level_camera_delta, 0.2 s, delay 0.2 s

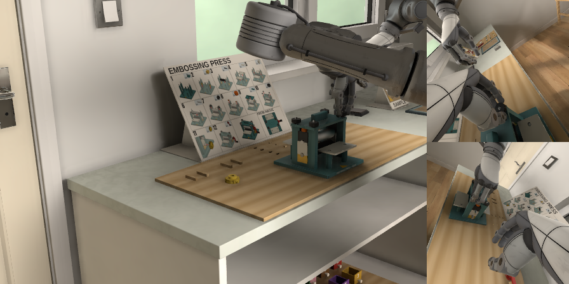R 460 324 1645, -1 100 0, -97 -1 -24, 29, tips 15 28 134, 25 73 135, 7 73 135, -11 43 71. L 339 367 1474, -1 100 -1, -62 -1 -78, 16, tips 16 -34 134, 25 -67 135, 7 -65 134, -11 -45 61. Base. Camera 1281, -1 29 96, 100 3 0

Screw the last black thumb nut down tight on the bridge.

R500500501500500500499t500500500i500500500m500500500r500500500 L501499501499591498485t501482494i499508498m500508497r500499500 B500500500
